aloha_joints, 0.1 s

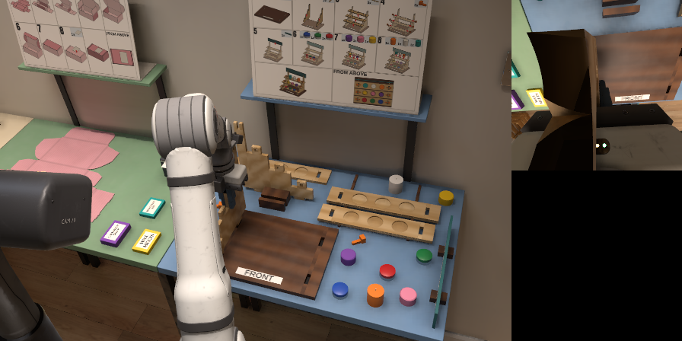R joints 1 28 107 0 45 22, 572 -13 128, 0 0 -100, -40 -92 0, 9. Torso joints 480. Base. Camera -417 -141 1090, 75 4 -66, -4 -99 -11
[0.024, 0.492, 1.860, -0.001, 0.790, 0.390, 0.08, 0.480, 0.000, 0.000, 0.000]

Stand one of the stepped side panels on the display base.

[0.024, 0.492, 1.860, -0.001, 0.790, 0.389, 0.00, 0.480, 0.000, 0.000, 0.000]
